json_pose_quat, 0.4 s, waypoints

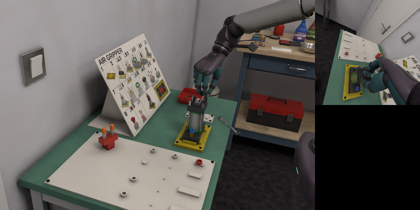R 469 -63 170, 0 -1 -100, 50 86 0, 14, tips 15 33 124, 24 61 126, 7 61 125, -10 40 66, -22 39 60. Base. Camera 344 881 588, 27 -85 -46, -94 -33 6
{"arm": {"position": [0.469, -0.063, 0.170], "rotation": [0.002, 0.261, 0.965, -0.003], "gripper": 0.014, "thumb": [0.015, 0.033, 0.124], "index": [0.024, 0.061, 0.126], "middle": [0.007, 0.061, 0.125], "ring": [-0.010, 0.040, 0.066], "little": [-0.022, 0.039, 0.060]}, "base": [0.000, 0.000, 0.000]}

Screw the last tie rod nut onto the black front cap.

{"arm": {"position": [0.469, -0.063, 0.160], "rotation": [-0.002, -0.266, 0.964, 0.002], "gripper": 0.013, "thumb": [0.016, 0.032, 0.125], "index": [0.024, 0.062, 0.126], "little": [-0.021, 0.039, 0.060]}, "base": [0.000, 0.000, -0.001]}
